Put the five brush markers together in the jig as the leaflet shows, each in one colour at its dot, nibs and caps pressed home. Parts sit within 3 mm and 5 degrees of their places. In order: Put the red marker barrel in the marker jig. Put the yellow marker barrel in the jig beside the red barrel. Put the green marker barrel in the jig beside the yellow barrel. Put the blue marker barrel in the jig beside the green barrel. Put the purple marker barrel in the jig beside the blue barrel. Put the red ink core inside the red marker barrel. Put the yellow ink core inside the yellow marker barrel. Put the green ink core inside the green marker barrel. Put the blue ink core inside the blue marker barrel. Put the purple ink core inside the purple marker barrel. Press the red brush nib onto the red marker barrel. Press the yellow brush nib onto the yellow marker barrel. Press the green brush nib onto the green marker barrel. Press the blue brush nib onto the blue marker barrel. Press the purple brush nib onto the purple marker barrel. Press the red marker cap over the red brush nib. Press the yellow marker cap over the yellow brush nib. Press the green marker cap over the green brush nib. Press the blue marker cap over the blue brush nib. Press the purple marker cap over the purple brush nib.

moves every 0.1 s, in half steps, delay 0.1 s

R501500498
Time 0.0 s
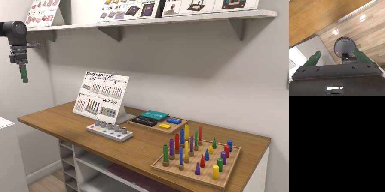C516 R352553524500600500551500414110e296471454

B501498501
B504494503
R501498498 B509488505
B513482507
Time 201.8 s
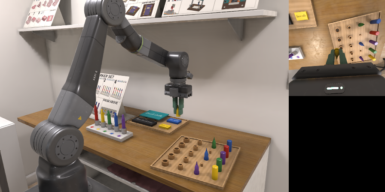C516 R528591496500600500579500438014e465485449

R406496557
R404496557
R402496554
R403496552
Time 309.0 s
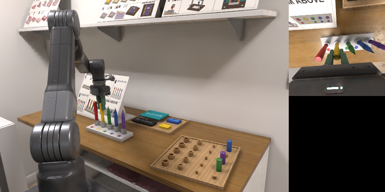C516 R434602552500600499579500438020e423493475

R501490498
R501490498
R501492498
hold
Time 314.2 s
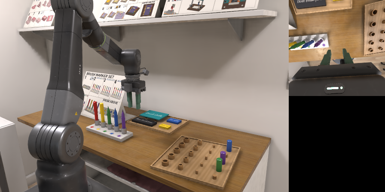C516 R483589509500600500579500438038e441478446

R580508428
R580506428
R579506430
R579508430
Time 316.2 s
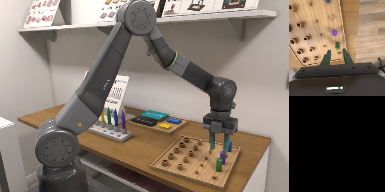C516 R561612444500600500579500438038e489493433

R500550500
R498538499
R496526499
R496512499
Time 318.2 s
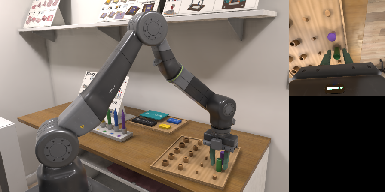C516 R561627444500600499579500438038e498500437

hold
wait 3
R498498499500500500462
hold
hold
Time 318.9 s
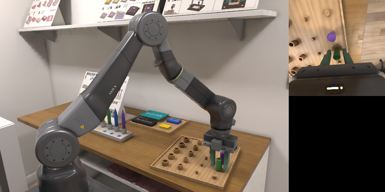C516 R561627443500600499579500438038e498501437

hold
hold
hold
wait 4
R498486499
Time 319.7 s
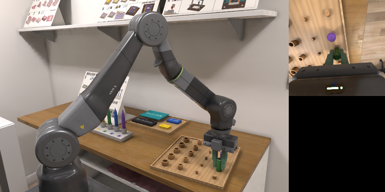C516 R561627443500600499579500438020e498501437

R498474499
R498458499
R498446501
R493432504
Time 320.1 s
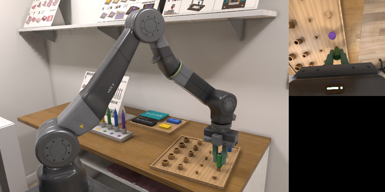C516 R561621443500600500579500438020e496498436

R486422507
R479416515
R473416524
R465424530
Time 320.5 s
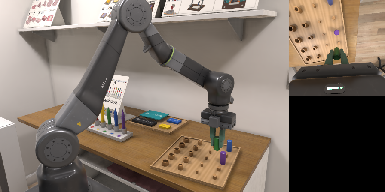C516 R558604446500600500579499438020e486490433

R455436535
R444444545
R436450551
R428458559
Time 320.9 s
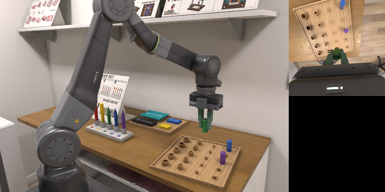C516 R548590455500600499579499438020e474483433

R420468565
R416480566
R414488566
R413492570
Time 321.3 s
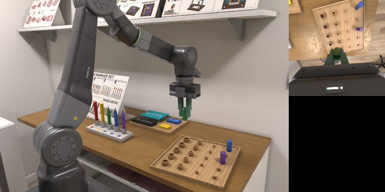C516 R531584469500600499579499438020e461478434

R414492572
R417492571
R417492571
R416492573
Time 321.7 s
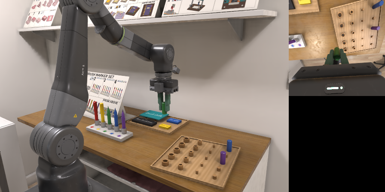C516 R512583485501600499579499438020e451476435

R416492573
R417492575
R417494575
R418494573
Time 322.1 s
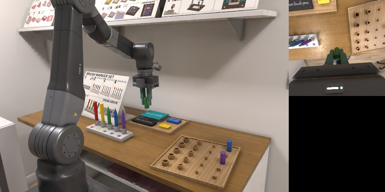C516 R493581501501600499579499438020e444475439

R418492573
R419492571
R419494569
R419496569
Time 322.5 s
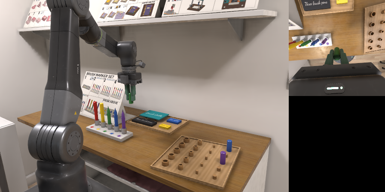C516 R475580517501600499579499438020e438477444

R419500569
R420504565
R425504563
R437508556
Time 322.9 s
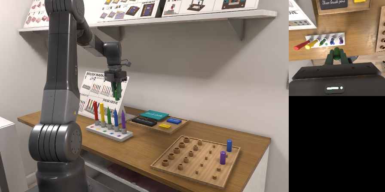C516 R457580532501600499579499438020e433480453

R449514544
R461520531
R471524523
R484526514
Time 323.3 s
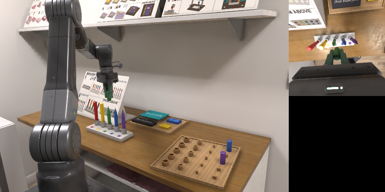C516 R447584542500600499579499438020e429483461

R492522506
R498512499
hold
R501498496
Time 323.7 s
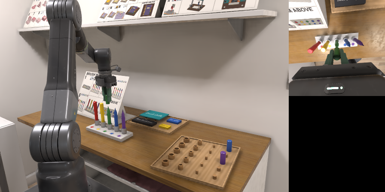C516 R445588544500600499579499438020e428485464

hold
hold
hold
R501498496
R504498495
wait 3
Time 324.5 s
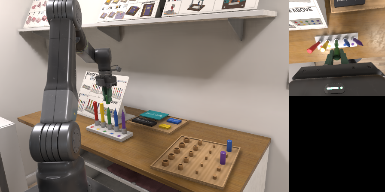C516 R445588543500600499579500438020e428485464

R499508498
R499518498
R499522498
R501520498
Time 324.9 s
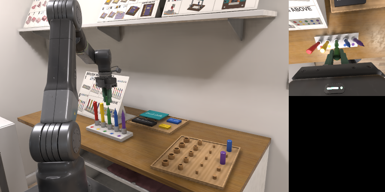C516 R445590543500600499579499438020e428486465

R501516498
R501512498
R499506498
hold
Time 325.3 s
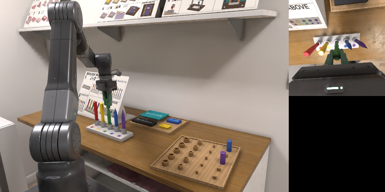C516 R445594544500600499579499438020e428487467

hold
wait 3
R501500498
R501502498
R501504498
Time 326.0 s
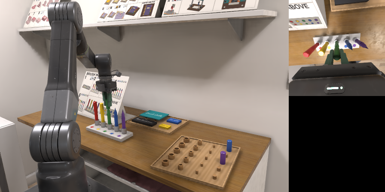C516 R445595544500600499579499438020e428487467

hold
R499502496
R499504496
R499506498
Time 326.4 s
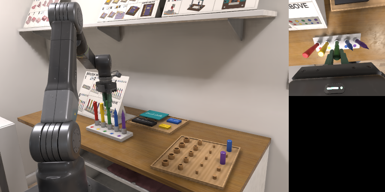C516 R445596544500600499579500438020e428487468

R501506498
R501506496
R501506496
R499506496
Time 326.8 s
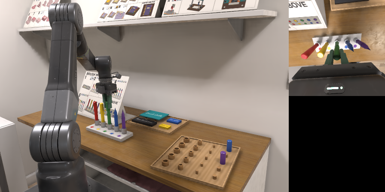C516 R445598544500600499579499438020e428488468

R499508496
R501508498
R501504498
R501502498
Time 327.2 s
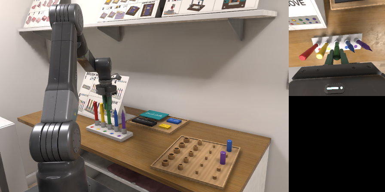C516 R444600544500600499579499438020e428489469

R501502496
R501502496
R501502498
hold
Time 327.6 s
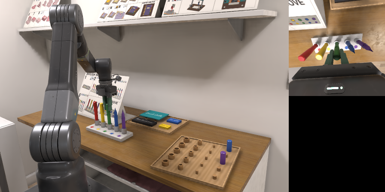C516 R445600544500600499579499438020e428489470

R501500498
R501500496
R501502496
hold
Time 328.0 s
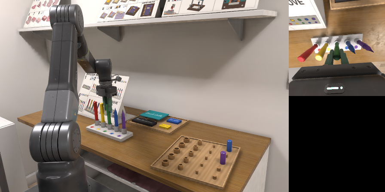C516 R445601544500600499579499438020e428489470

R501502498
hold
R501500496
R499502496
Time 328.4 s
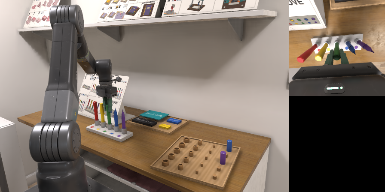C516 R445602544500600499579499438020e428489470

hold
R501504496
R501506496
R501508498
hold
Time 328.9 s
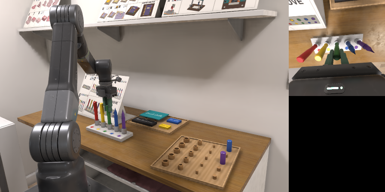C516 R445602544500600500579500438020e428489470

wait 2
R499502496
R499498496
R501496496
R501492496
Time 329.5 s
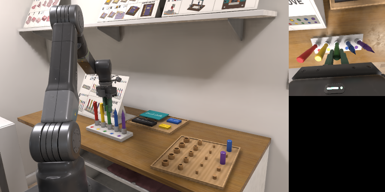C516 R445602544500600500579499438020e428489470

R499490498
R499490498
hold
hold
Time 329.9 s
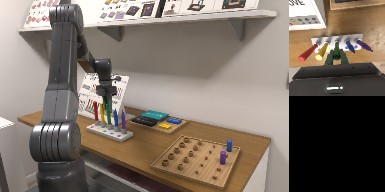C516 R444601544500600499579499438020e428489470

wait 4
R501502498
R501504498
R499504498
R499504498
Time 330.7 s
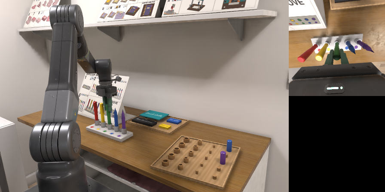C516 R445601544500600499579499438020e428489470

R499504498
R501502496
R501498498
hold
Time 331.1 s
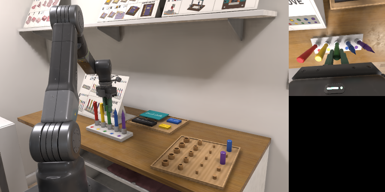C516 R445602544500600499579499438020e428490471

hold
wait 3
R499498496502500501514
R499498496502500501513
hold
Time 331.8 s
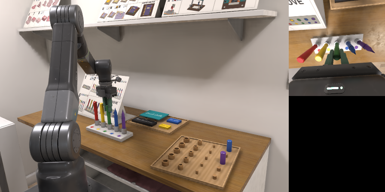C516 R444602544500600500579499438020e428489471

hold
hold
hold
hold
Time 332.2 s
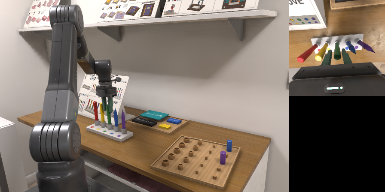C516 R444602544500600500579500438033e428489470

hold
R501486496
R501474496
R503460497
R502452499
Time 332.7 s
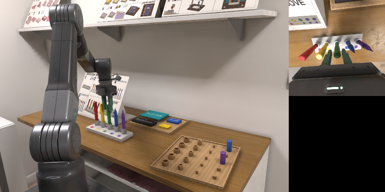C516 R444599544500600500579500438033e428488469

R503452497
R505460495
R515468490
R527474485
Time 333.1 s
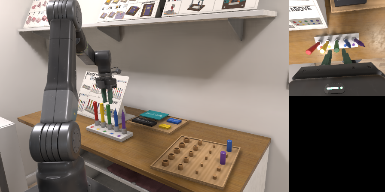C516 R445590543500600500579500438033e428486465

R541480478
R553486473
R568490464
R579494459
